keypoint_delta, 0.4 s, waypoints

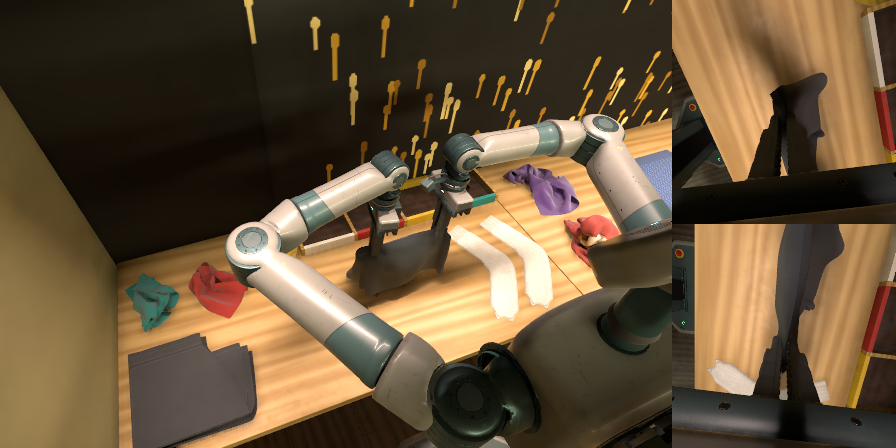R 267 846 757, -6 100 -3, -34 0 94, 8. L 93 845 696, -6 100 -2, -19 1 98, 8. Base. Camera 1097, -1 73 68, 100 1 0

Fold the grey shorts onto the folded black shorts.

R487438498499501505502501497 L488439499499499496498499505
